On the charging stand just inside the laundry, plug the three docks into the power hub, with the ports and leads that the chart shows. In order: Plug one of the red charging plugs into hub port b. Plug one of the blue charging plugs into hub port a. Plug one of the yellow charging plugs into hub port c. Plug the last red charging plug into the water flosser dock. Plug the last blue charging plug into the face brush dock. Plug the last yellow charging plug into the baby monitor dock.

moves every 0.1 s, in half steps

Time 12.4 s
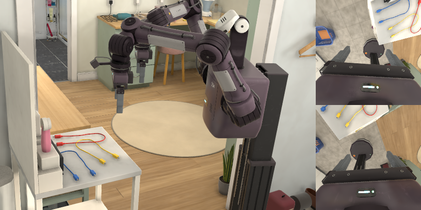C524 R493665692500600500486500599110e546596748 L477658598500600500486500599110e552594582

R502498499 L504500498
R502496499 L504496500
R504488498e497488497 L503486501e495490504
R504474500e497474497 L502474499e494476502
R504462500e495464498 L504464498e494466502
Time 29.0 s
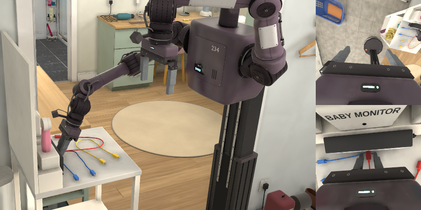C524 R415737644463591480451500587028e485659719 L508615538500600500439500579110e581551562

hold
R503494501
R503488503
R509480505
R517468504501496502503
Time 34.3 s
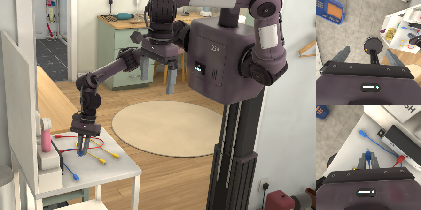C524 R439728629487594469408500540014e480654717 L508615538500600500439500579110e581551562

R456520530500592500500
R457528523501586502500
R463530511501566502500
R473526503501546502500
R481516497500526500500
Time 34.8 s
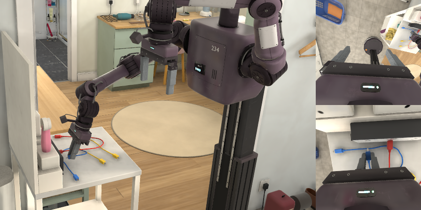C524 R429736633470594483450500587014e483661714 L507615538500600500439500579110e581551562

R491508495
R498504496
R503500501
hold
hold
hold
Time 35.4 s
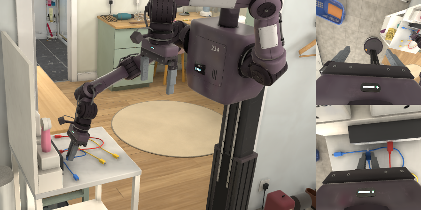C524 R427737632470594483451500587014e483661712 L508615538500600500439500579110e581551562

R502498499
R499498498
R497498497
R494498496501502502500
R493498494
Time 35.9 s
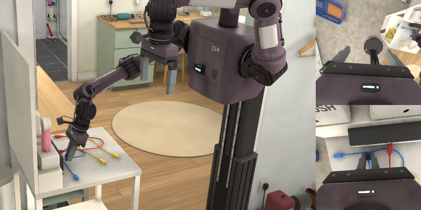C524 R426737631470594484452499588014e483662711 L508615538500600500439500579110e581551562

R493496494
R494496496
R494498496
R494498496
R493496494498500501500
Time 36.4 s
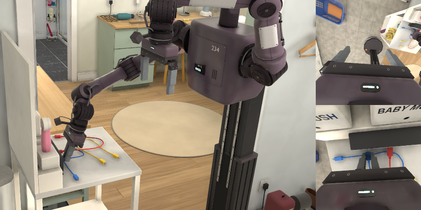C524 R424737630470594484452500588014e482662709 L508615538500600500439500579110e581551562

R491496493
R489496494
R486496493
R485496491
R483496490
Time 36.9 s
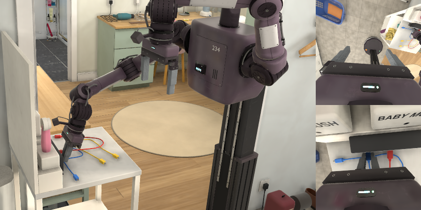C524 R422737629471594484452500588014e481662707 L508615538500600500439500579110e580551562

R483496492
R500498500499500503500
hold
hold
hold
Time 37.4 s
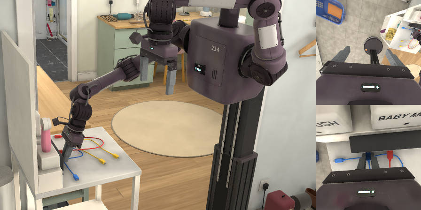C524 R422737629470594484451500587014e481662707 L507615538500600500439500579110e580551562

hold
hold
R503496501
R505496502
hold
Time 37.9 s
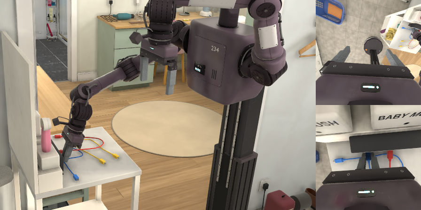C524 R422737629470594484451500587014e481662708 L507615538500600500439500579110e581551562

hold
hold
R507496501500500500515
R507496501500500500514
hold
hold
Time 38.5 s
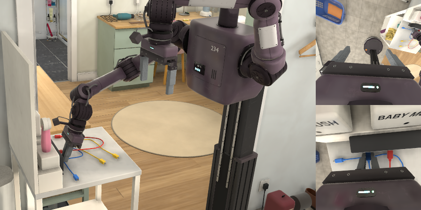C524 R422737629470594483451500587016e482662708 L507615538500600500439500579110e581551562

hold
hold
R503494501
R505486502
R511474506500496500500
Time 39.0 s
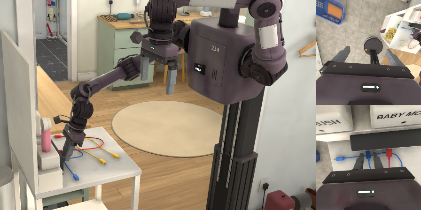C524 R423735630470594483452500587028e482661709 L508615538500600500439500579110e581551562

R522464510500490500500
R536458517500472500503
R555462527500450500500
R567472535500430500500
R578482541500414500500
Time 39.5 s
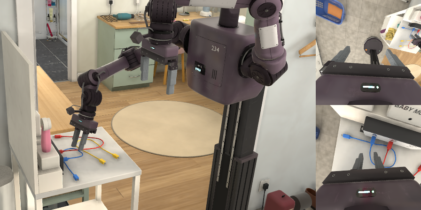C524 R437726637480594472418500557031e483654722 L508615538500600500439500579110e581551562

R583490543500404500495
R585498542500402500500
R585508542500402500500
R586516544502402499505
R583520541502406499500
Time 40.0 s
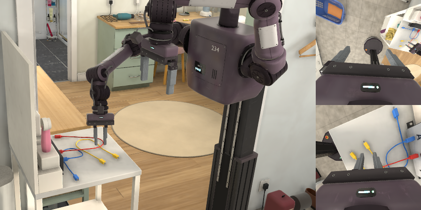C524 R459728649510594468405499468026e484641735 L508615538500600500439500579110e580551562

R575520538500414500500
R559516531500432500500
R542512521500454500500
R524506511500474500500
hold
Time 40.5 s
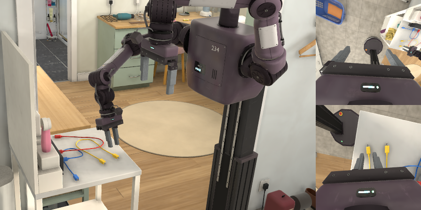C524 R471731655524594476430499428026e484640735 L508615538500600500439500579110e580551562

R503498501502498499500
R503498501
hold
hold
R507514497
R510532493
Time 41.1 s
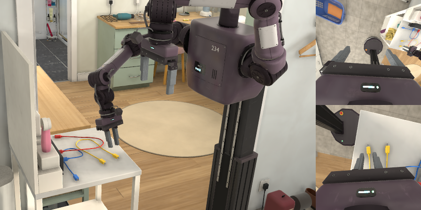C524 R471733655524594477431500428026e484642734 L508615538500600500439500579110e581551562

R514544492500498500500
R513546490
R509534492
R509518496
R506506498
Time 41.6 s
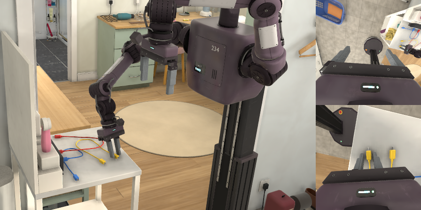C524 R473743653525594477431500427026e485648731 L507615538500600500439500579110e581551562

hold
hold
R502498499498500501474
hold
R502500499500500500500
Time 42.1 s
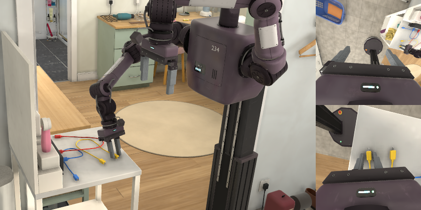C524 R474743653525594476431500427026e485648731 L508615538500600500439500579110e580551562

hold
hold
hold
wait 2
R501492502
R497482503500502500500
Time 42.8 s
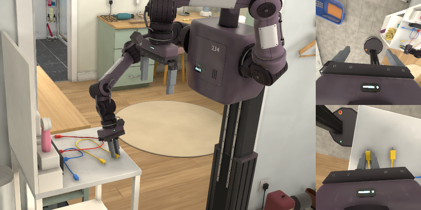C524 R473742653525594476431500427014e485648731 L508615538500600500439500579110e580551562

R491468508500510500500
R481458510500522500500
R462454514500544500500
R439456515500564500500
R418460516498578501500
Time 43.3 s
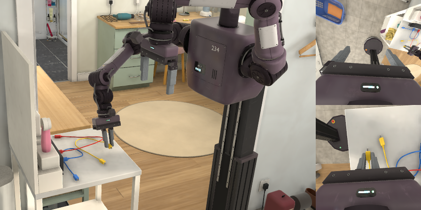C524 R464732656516594470411500453014e485638737 L508615538500600500439500579110e581551562

R403466513498586501500
R397478513500590500500
R395490514500592500500
R395506514498592501500
R395518514500592500500
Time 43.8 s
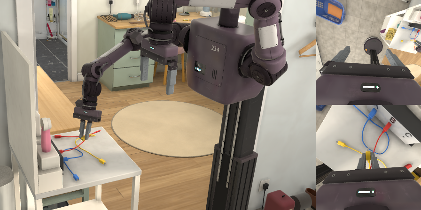C524 R438728660490594467404500529014e486637739 L508615538500600500439500579110e580551562

R404524510500586500500
R418526507501578502500
R437526501501562502500
R457522497501542502500
R478514494501522502500
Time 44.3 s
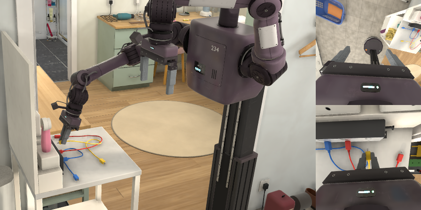C524 R413736661470594482449501586014e484651728 L507615538500600500439500579110e581551562

R491508495
R498502496
hold
hold
hold
R502498499500502500500
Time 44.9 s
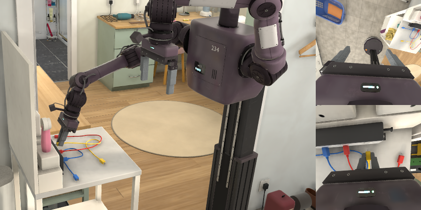C524 R412737661469594483452500587014e484653726 L508615538500600500439500579110e581551562

R498498496502504499500
R496498495
R494498496
R494498496
R496496495
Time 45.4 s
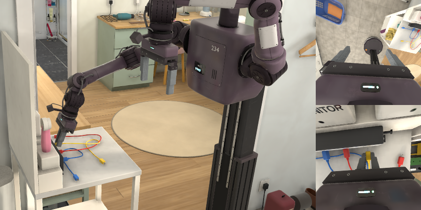C524 R410737660470594484453500588014e483654723 L508615538500600500439500579110e581551562

R494496496
R494498496
R493498494
R491496495
R491496493
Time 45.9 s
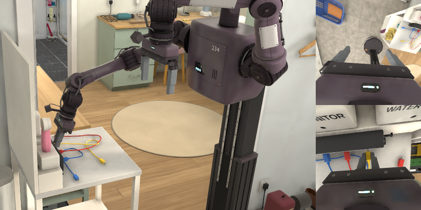C524 R408737659470594484453500588014e482654721 L508615538500600500439500579110e581551562

R488498492
R486498493
R485498491
R485498491
R502498499500500500500
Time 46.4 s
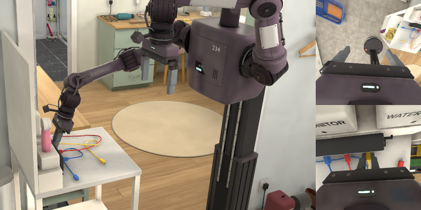C524 R407737658471594485453499588014e481655718 L508615539500600500439500579110e580551562

R500498500499502503500
hold
hold
hold
hold
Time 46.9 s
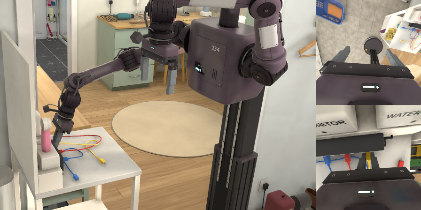C524 R407737658470594485453499588014e481655719 L508615538500600500439500579110e580551562

R502496499
R505496502
R505496502498500501500
hold
hold
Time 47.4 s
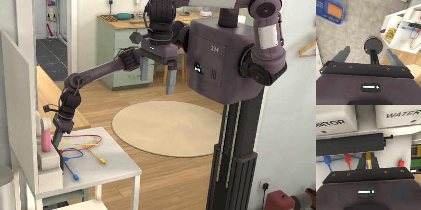C524 R407737658470594484453500588014e482654720 L507615538500600500439500579110e581551562

hold
hold
R504496500
hold
hold
hold
R504496500500500500515
R504496500500500500514
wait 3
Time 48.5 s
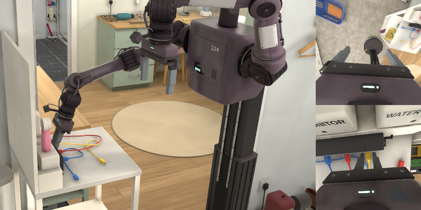C524 R407737658470594484453500588028e482655720 L508615538500600500439500579110e581551562

hold
R503498501
R505494502
R509486505
R513474510501502502500
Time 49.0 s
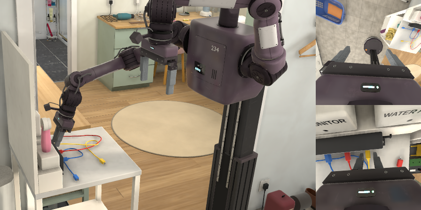C524 R408735659470594484453500588028e482654721 L507615538500600500439500579110e581551562

R514464513501504502503
R511458530500506500500
R509460551500510500500
R502474571500514500500
R498492588499516498503
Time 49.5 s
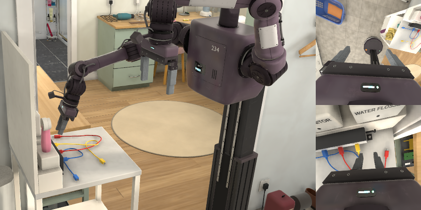C524 R409727672468594487462500592031e484647731 L508615538500600500439500579110e581551562

R496506588500518500495
R496518578500518500500
R498518557500512500500
R500512535500508500505
R501506517
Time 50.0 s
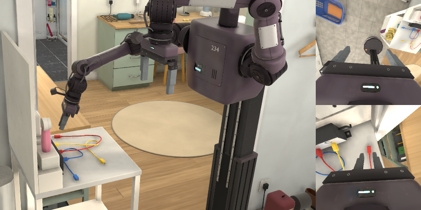C524 R408731689468594491473500596026e487641738 L508615538500600500439500579110e581551562

hold
hold
hold
R500506500
R497518499
R493530499
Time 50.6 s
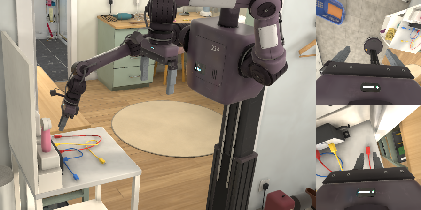C524 R407733689467594491473500596026e487643737 L508615538500600500439500579110e581551562

R491540499
R490536498
R493526499
R497516499
R501508497
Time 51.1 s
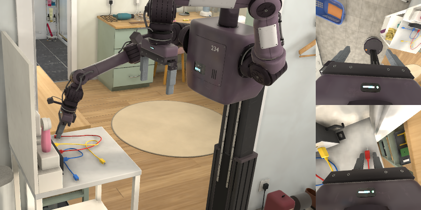C524 R404742688468594491473500596026e487649732 L507615538500600500439500579110e581551562

R503502501501500502500
hold
hold
R502496499500500500474
hold
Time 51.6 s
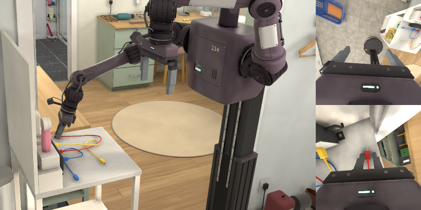C524 R403743688467594491473500596026e487649732 L508615538500600500439500579110e581551562

R504498500
hold
hold
hold
hold
hold
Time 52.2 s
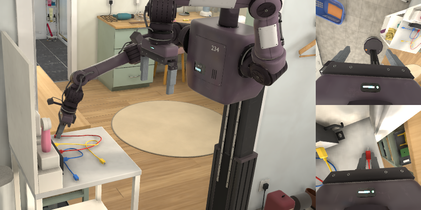C524 R404743688467594491473500596014e487649732 L508615538500600500439500579110e581551562

R506490499
R509480501
R512466502500498500500
R513450499500496500500
R513432495500492500500
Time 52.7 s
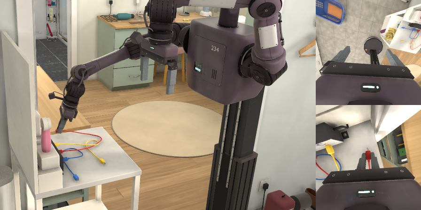C524 R406734688467594490471500596014e487645735 L508615538500600500439500579110e581551562

R509420485498488501500
R495420472500484500500
R479426457500482500500
R465452450500482500500
R459480450500484500500
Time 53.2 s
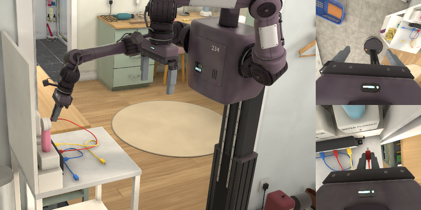C524 R400717678469594485456500590014e483641733 L508615538500600500439500579110e581551562

R462498457499488503500
R471508469499492503500
R484510483
R493504494
R499500498
